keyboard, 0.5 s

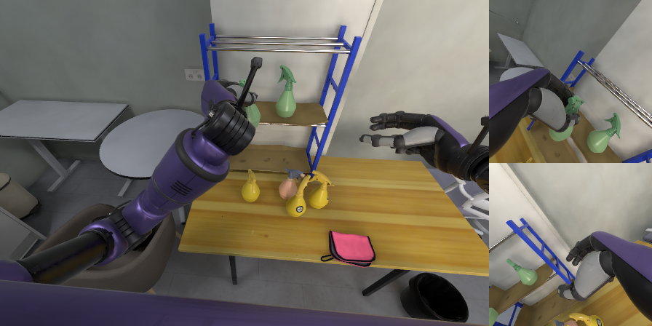R 445 414 580, -71 38 59, 64 0 77, 85, tips 26 26 218, 41 138 220, 11 138 219, -17 70 115, -38 69 104. L 1 328 675, 51 35 78, 83 0 -55, 24, tips 26 -54 217, 41 -101 219, 11 -105 218, -18 -74 98, -39 -73 89. Camera 1596, 0 70 71, 100 0 0

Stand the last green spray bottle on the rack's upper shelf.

R> x1 L> d5 f2 w13 j1 x15 middle 0 -1 1
